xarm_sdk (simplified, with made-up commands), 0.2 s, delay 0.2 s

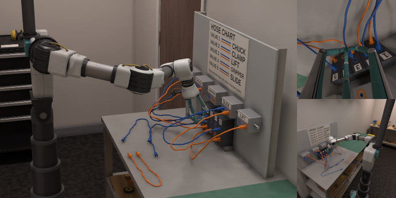R 726 -137 107, 28 1 -96, 83 50 25, 2, tips 0 -5 199, 10 5 197, -6 2 198. Base. Camera -143 -2156 1025, 27 90 -34, 96 -29 1
arm.set_servo_cartesian([725.5, -136.9, 107.2, 165.5, 7.8, 118.8])
arm.set_gripper_position(12)
arm.move_thumb(0.0, -5.4, 199.0)
arm.move_index(10.1, 5.3, 197.1)
arm.move_middle(-5.7, 2.3, 198.1)
base.move(0.0, 0.0, 0.0)

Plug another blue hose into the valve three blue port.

arm.set_servo_cartesian([730.6, -136.0, 108.3, 165.6, 7.9, 118.8])
arm.set_gripper_position(0)
arm.move_thumb(0.0, -0.9, 197.7)
arm.move_index(-3.3, -2.3, 191.2)
arm.move_middle(-0.6, 0.5, 196.2)
base.move(0.1, -0.1, 0.0)
